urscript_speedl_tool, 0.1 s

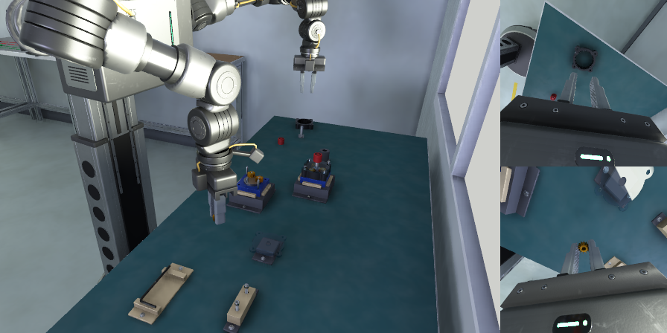R -66 447 624, 0 100 0, 45 0 -90, 19. L 215 368 1312, 0 100 0, 100 0 -10, 26. Base. Camera 515, 0 47 88, 100 -1 0

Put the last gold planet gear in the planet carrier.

speedl(in_tool([0.177, -0.150, -0.063, 0.00, -0.01, -0.23]), a=5) # right
rq_move(255) # right
speedl(in_tool([0.000, 0.000, 0.000, 0.00, 0.00, 0.00]), a=5) # left
rq_move(195) # left
set_base([0.000, 0.000, 0.00])
